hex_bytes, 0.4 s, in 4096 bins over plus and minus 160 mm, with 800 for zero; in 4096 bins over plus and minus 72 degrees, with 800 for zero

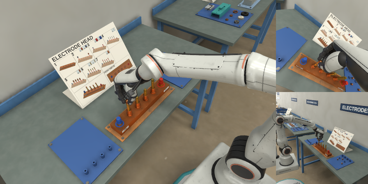R -94 688 588, -3 100 -2, -75 -1 66, 2, tips 22 56 176, 34 81 178, 9 78 177, -14 61 80, -31 59 72. Base. Camera 826, -5 73 68, 100 7 0

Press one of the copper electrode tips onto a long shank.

7FE8077BC800800800FFF8008008007FD7F47F07FD7E97F2800800800800800800800800800
